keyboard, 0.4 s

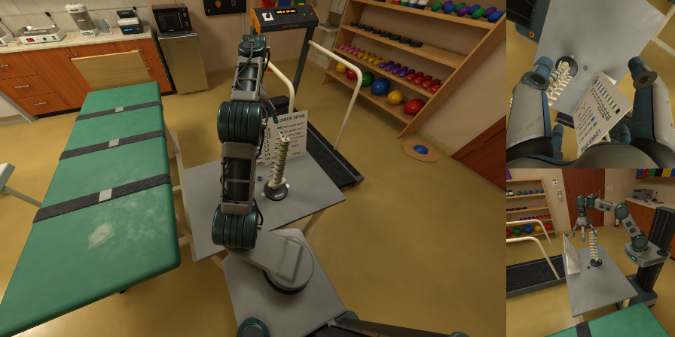R 4 435 600, 0 100 0, -8 0 100, 160, tips 0 -94 157, 93 0 157, 0 94 157, -94 0 158. Base. Head -22 52. Camera 855, 0 78 62, 100 0 0

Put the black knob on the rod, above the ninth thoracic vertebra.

> d1 f7 x14 thumb 0 11 0 index -12 0 0 middle 0 -12 0 ring 12 0 0
